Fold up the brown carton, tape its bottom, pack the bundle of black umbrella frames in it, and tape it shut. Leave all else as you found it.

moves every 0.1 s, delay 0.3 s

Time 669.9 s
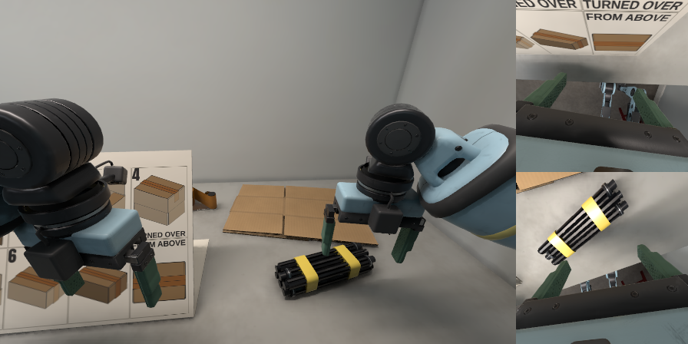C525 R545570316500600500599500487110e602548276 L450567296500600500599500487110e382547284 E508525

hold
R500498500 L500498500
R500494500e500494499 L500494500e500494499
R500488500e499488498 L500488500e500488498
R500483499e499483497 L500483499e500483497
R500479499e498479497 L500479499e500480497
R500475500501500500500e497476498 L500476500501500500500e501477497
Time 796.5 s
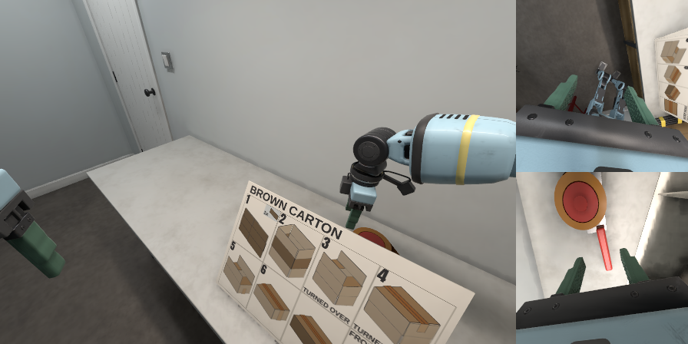C534 R562606347500600500467500406058e605527288 L429558281500600500595500533077e363524247 E500534

hold
hold
hold
hold
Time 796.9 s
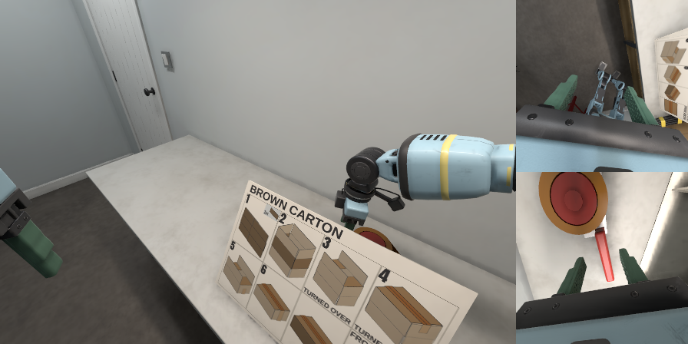C534 R561615347500600500467500406055e604531290 L429557280500600500595500533077e363523246 E500534

R501512500500500500494
R502525499500500500490
R502530498500501500500
R502528498
R501525498e502518501
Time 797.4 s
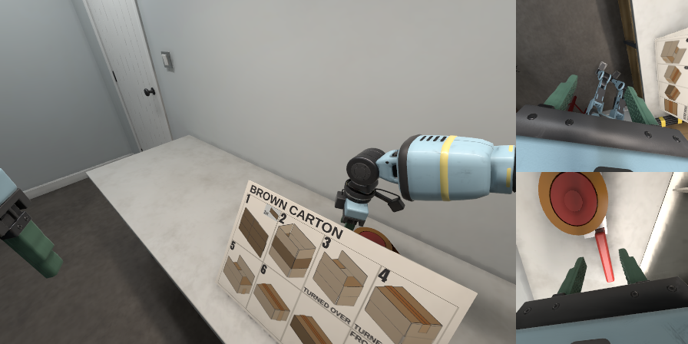C534 R562617347500600500467500406049e604532290 L429557280500600500595500533077e363523247 E500534

R501521499
R501519499
R499518499
R499511499
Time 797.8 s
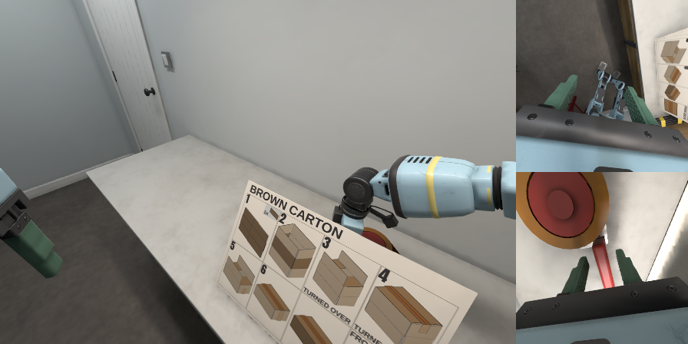C534 R562630346500600499466500406045e604540291 L429557280500600500595500533077e363523246 E500534

hold
hold
hold
hold
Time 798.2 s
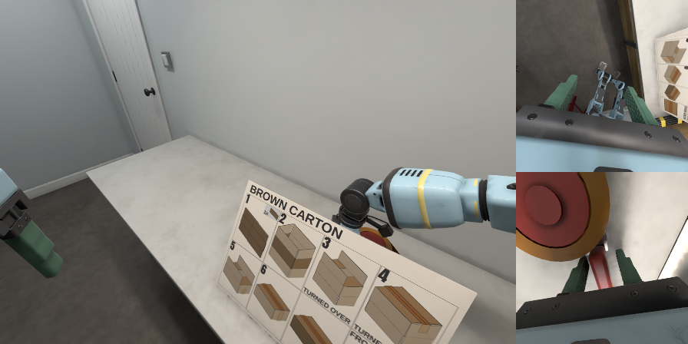C534 R562637346500600499466499406045e603544292 L429557280500600500595500533077e363523246 E500534

R500500500500500500460
R500500500500500500460
R500500500500500500460
R500500500500500500472
R500500500
hold
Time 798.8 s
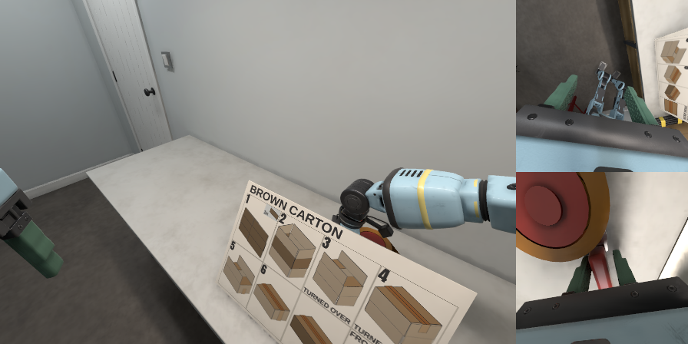C534 R562637346500600500466500406028e603544292 L429557280500600500595500533077e363523246 E500534

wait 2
R500493500
R500485501
R500480502
R500478500
R500468500
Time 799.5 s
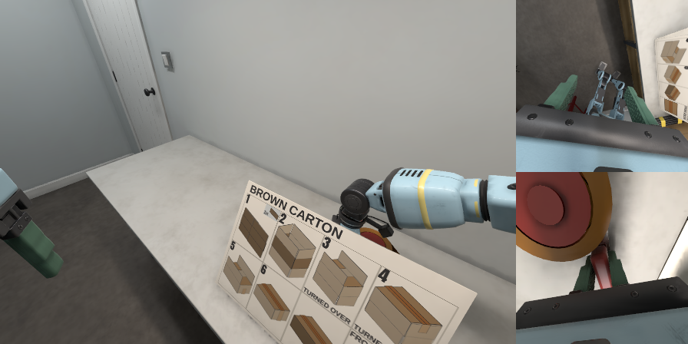C534 R562637346500600500466500406022e604544292 L429557280500600500595500533077e363523246 E500534

R501458500e504477494
R500453500
R499453500
R498455500e501478494
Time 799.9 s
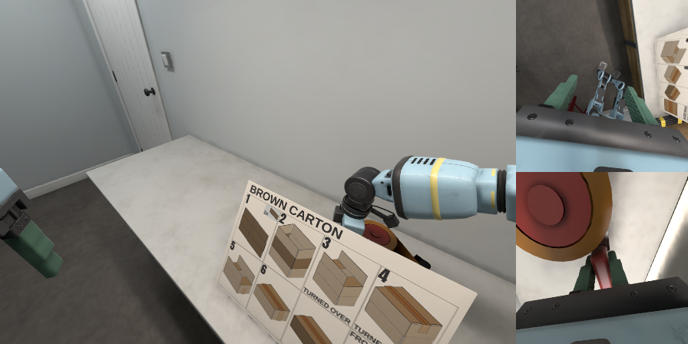C534 R562626346499600500466499406022e606539290 L429557280500600500595500533077e363523246 E500534

R499454502
R500454500
R501453499e499479493
R500453499
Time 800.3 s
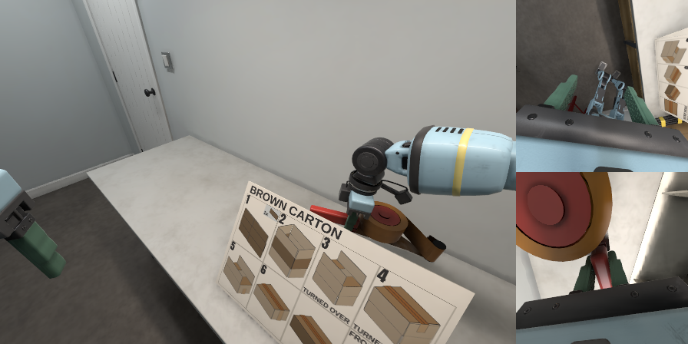C534 R562606346499600500466500406022e607530287 L429558281500600500595500533077e362524247 E500534

R498454499
R499454499e495480494
R501455499
R502455500
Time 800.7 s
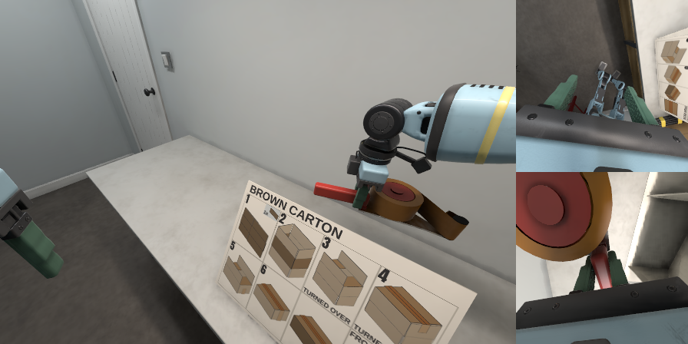C534 R562585346499600500466499406022e607520284 L429557280500600500595500533077e362523246 E500534

R502459500
R501474500
hold
hold
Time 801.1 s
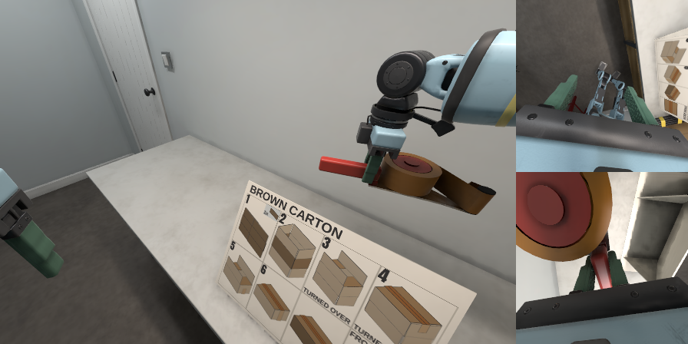C534 R562566346499600500466499406022e605513282 L429558280500600500595500533077e362523246 E500534

hold
hold
hold
B500500497
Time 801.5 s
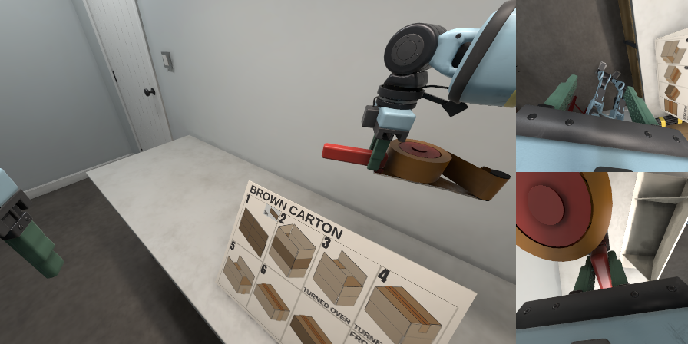C534 R562559346499600500466499406022e604511281 L429558280500600500595500533077e363523246 E500534

R500499500500500498500 B500500490
B500499480
B500499469
B499498459
B499498450
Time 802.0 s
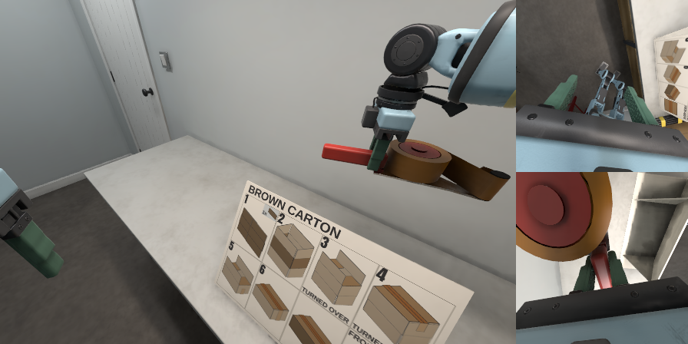C534 R562559346500600500466500406022e604511281 L429558280500600500595500533077e363523246 E500534

B499498443
B499498436
B499497430
B500497426
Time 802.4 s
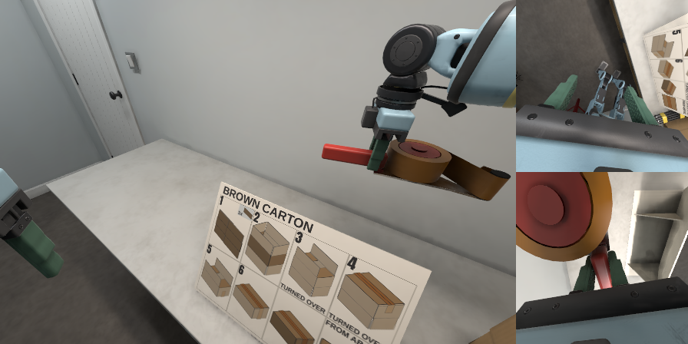C534 R562559346500600500466500406022e604511281 L429558280500600500595500533077e363523246 E500534

B500497423
B499497422
B499497422
B499497424
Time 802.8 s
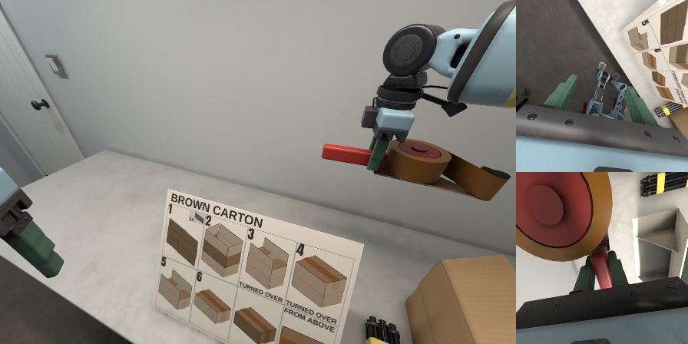C534 R562559346500600500466500406022e607511278 L429558281500600500595500533077e364523251 E500534

B499497427
B499497432
B499498438
B499498446
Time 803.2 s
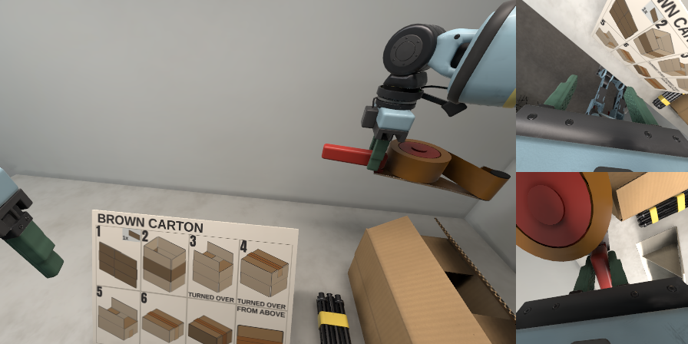C534 R562559346500600500466500406022e604511281 L429558280500600500595500533077e363523247 E500534

B499498454
B500499463
B500499472
B500499482
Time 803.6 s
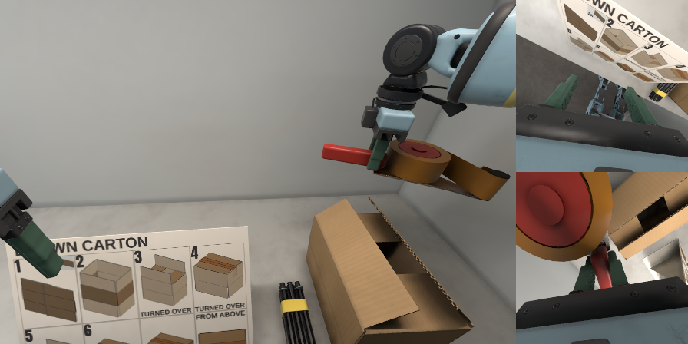C534 R562560346500600500466500406022e604511281 L429558280500600500595500533077e362523246 E500534

hold
hold
hold
hold
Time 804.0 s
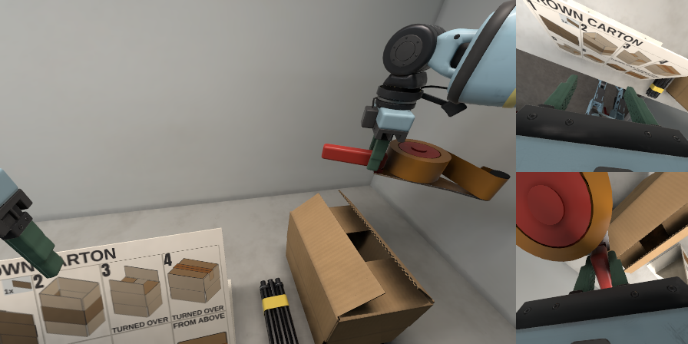C534 R562560346500600500466500406022e605511281 L429558280500600500595500533077e363523247 E500534

hold
hold
R494494507501498506500 L519501504502504500503
R487489515502496512500 L538503508505508500506
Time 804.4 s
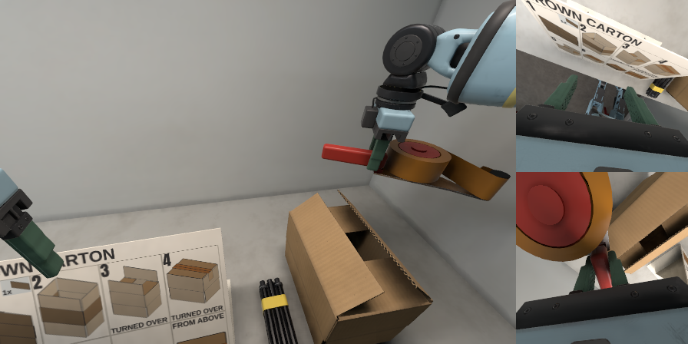C534 R562559346500600500466500406022e604511281 L429558280500600500595500533077e363523246 E500534

R486489518502495515500 L545503509506509500500
R485490517501495515500 L545503508505509499503
R483489516502496515500 L544503507505509499500
R483488516502496515500 L543503507506509499503
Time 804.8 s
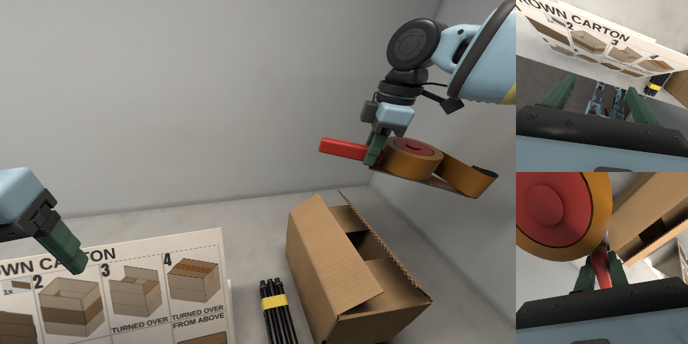C534 R560557349490600501469498405022e604513283 L437558282500600504596499527083e367519253 E500534

R485489517502495514500 L543502507506509499500
R486489516502495514500 L543502508506510499503
R486489514502496515500 L543503509506510499500
R486489513502496515500 L543502509506509499503e537487520
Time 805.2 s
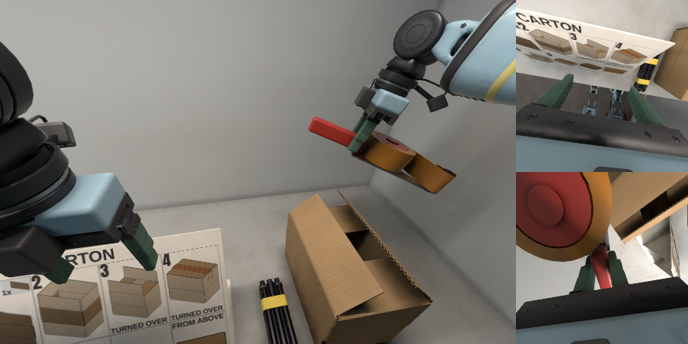C534 R552553356466594501477493403022e601517286 L456559286501599512599497513089e380511266 E500534

R487489510502495515500 L543501508505509499500
R488488507502495515500 L544501507505509499503
R489489505502496515500 L544502506506509499500
R489489503502496515500 L544500506506509499503e539492511
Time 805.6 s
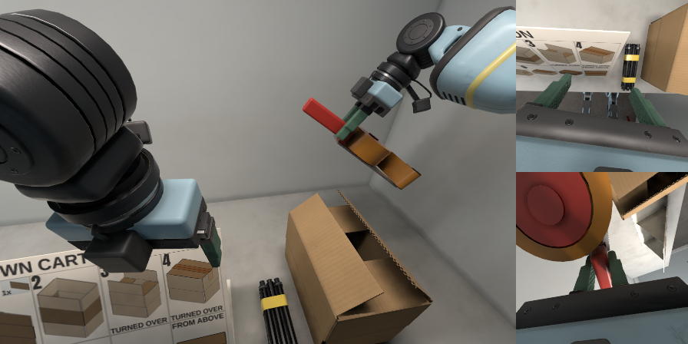C534 R546549363444583500486491401022e596522291 L475561290504598520600496498095e396506277 E500534

R490490501502495515500 L543500506506509499500
R490490500502495515500e500517505 L543501507506510499503
R490491499502495515500 L543503508506510499500e538499507
R492493498502495515500e500521504 L544503509506509499503
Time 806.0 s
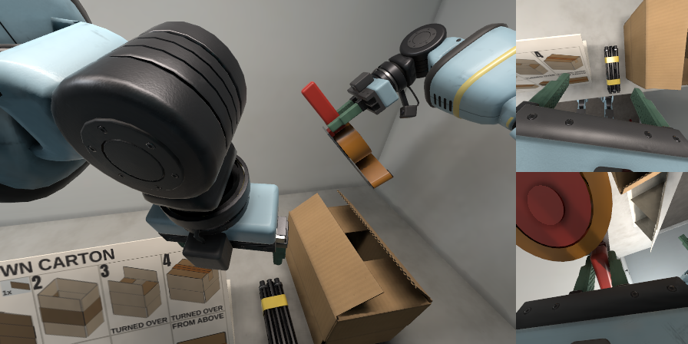C534 R541544366426567498496492400022e594527293 L495561293508596527599496484101e414502284 E500534

R493488496503496516500 L545501509506509499500
R495505496500496513500 L540509507504508500500
R497495498501497509500 L525501505504505499500e520510507
R499499499e498507501 Le506520512
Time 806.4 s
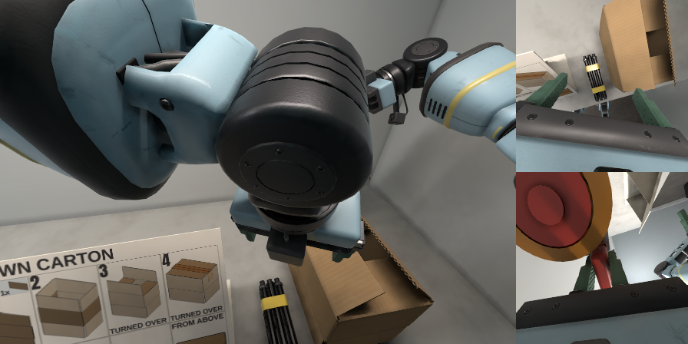C535 R537539365414550494504495400022e594533295 L512561296513594533596497471107e431501286 E500534

Le500526515
R499501500500500500500 Le501529515
Le503527512
Le506530511
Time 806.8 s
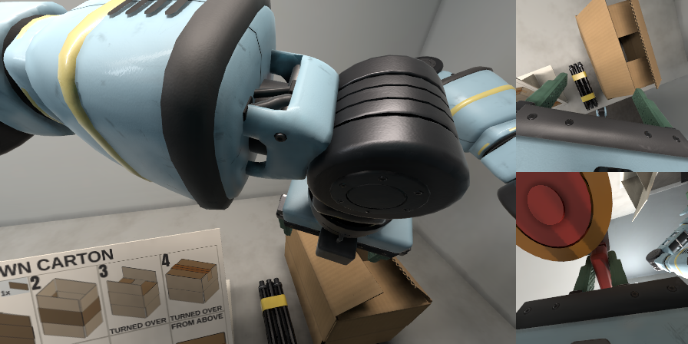C534 R535539364407535490510497401022e594540296 L526563299516592537593499462107e440507290 E500534

R499498498501499503500 L508502501501501500503e512524508
R496496494502497510500e503516500 L524506503502503500500
R496500493502495514500 L536512505503505500500
R498502493502495515500e500529501 L540515506503505500500
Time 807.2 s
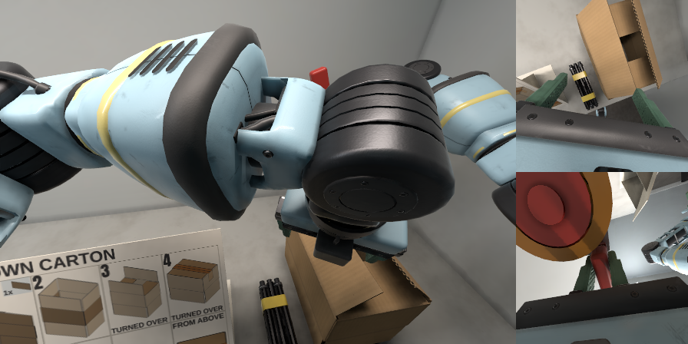C534 R535540365407535490510497401022e594541296 L525564299517592537593498462107e441519296 E500534

R498499492502495516500 L537518506502503500500
R497501492501495516500e497529500 L533525506
R497499493502496513500 L526521505501501499500
L513512503
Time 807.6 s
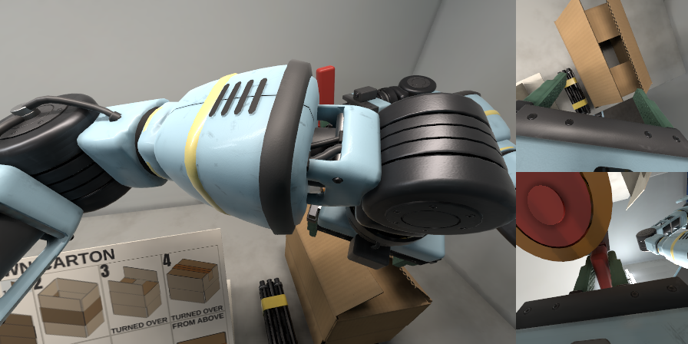C534 R533539362403518485516502401022e595550296 L539568301519590539590500457110e454526297 E500534

hold
R500499499500500500500
hold
R500500500500500501500
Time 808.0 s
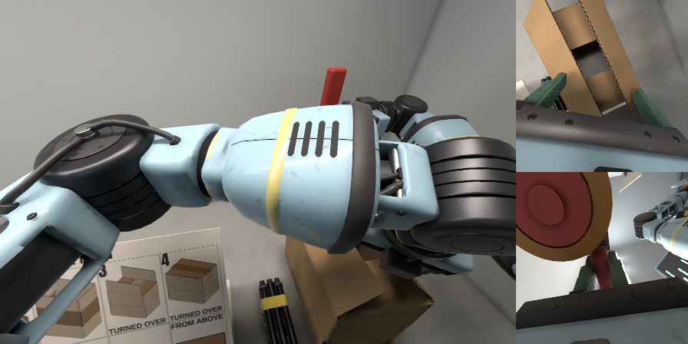C534 R532539359402501480520507402022e594558295 L550575302519590539590500456110e463530295 E500534

L500501500
L500508500
L501516499500500500494
L502519499
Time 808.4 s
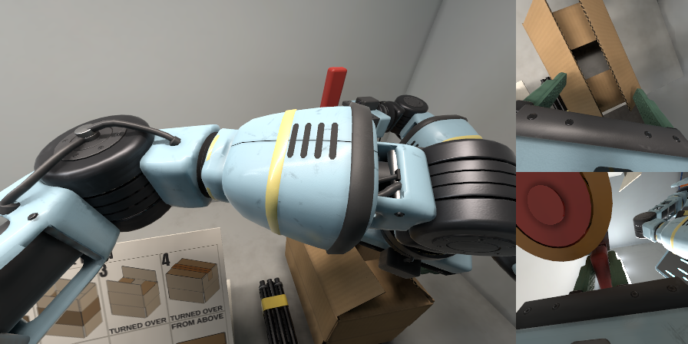C534 R533539359402500480520507402022e594558296 L550575303520590539590500455110e463530295 E500534

L501517499500500500491
L500514500
L499512499500500500487
L499512499
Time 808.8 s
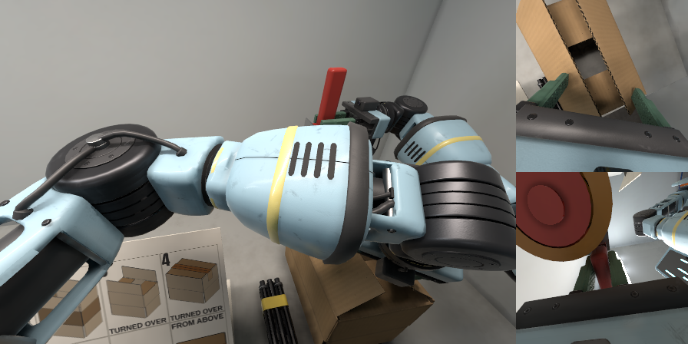C534 R533539359402500480520507402022e594558296 L550581303520590539590500455104e464533296 E500534

L500511500500500501485
R501499500 L500512500
L499511500499500500488
L499510500
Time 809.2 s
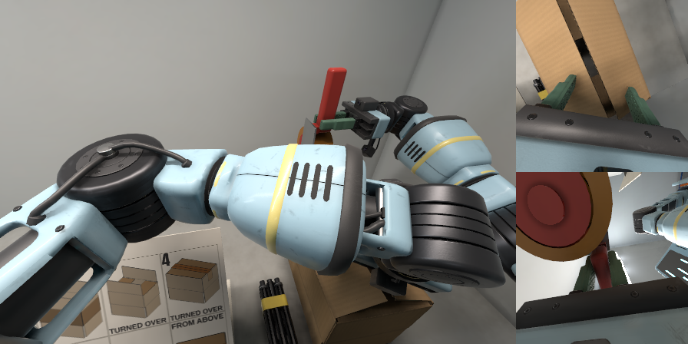C534 R533539359402500480520507402022e594558296 L550586302520589540590500455082e464536296 E500534

L499508500500500500493
L499508500
L500508500
hold
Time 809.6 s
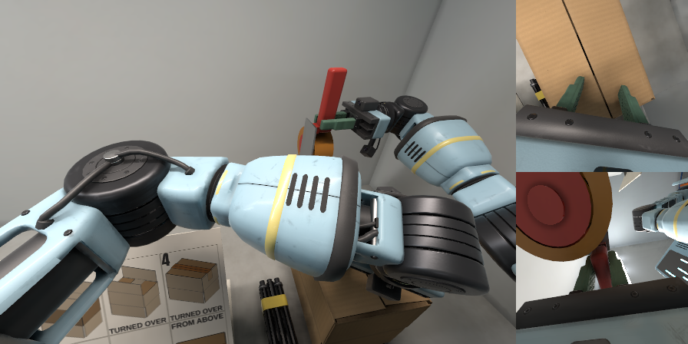C534 R533539359402500480520507402022e594558296 L550589302520590539589499455056e463538296 E500534

hold
R501508500499500500500e498508498 L500505500499499501500
R503518500499501500500 L500505500499499501503
R504522500498501500500
